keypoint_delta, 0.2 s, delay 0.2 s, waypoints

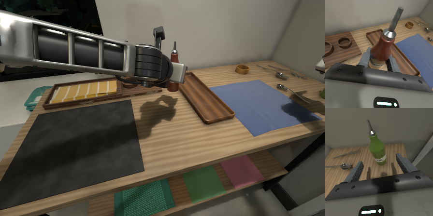R 611 229 437, 76 50 41, 47 0 -88, 93. L 40 219 436, 35 50 79, 92 0 -40, 41. Base. Camera 1138, 0 64 77, 100 0 0

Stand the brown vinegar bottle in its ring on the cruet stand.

R500499500 L472501535469498520483498500 B500500500
